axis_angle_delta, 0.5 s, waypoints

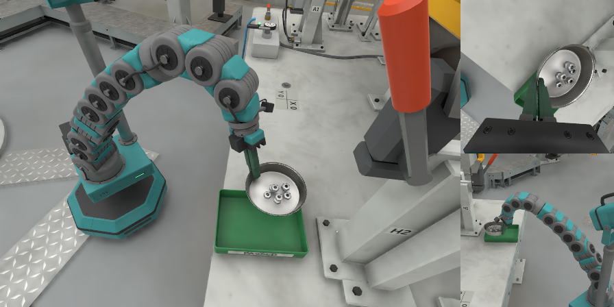R 643 321 98, 31 8 -95, 95 0 31, 2. Camera 872 37 579, -50 43 -75, 62 79 4

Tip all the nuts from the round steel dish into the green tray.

position: 0.9 -1.5 0.1; rotation: 0.09 -0.16 -0.98 3.1; gripper: 0.0
